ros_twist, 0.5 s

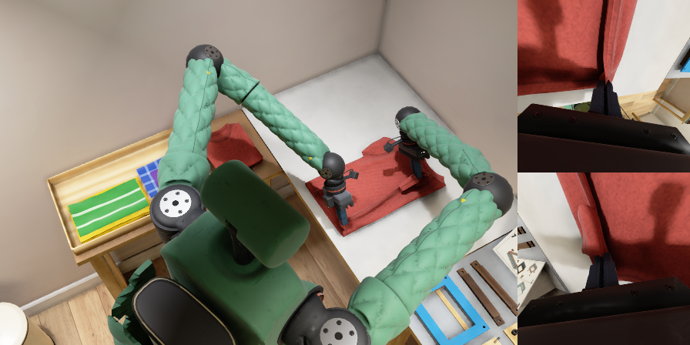R 860 -35 51, -17 -46 -87, 33 81 -49, 3. L 551 48 41, -17 -46 -87, -31 -82 49, 3. Base. Camera -273 -394 1620, 41 41 -82, 67 -74 -4

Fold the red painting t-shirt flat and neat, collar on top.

right_twist: {linear: {x: 0.004, y: 0.014, z: -0.029}, angular: {x: -0.24, y: 0.09, z: 0.00}}
right_gripper: {position: 0.000}
left_twist: {linear: {x: 0.005, y: 0.019, z: -0.016}, angular: {x: -0.25, y: 0.09, z: 0.00}}
left_gripper: {position: 0.000}
cmd_vel: {linear: {x: 0.000, y: 0.000}, angular: {z: 0.000}}
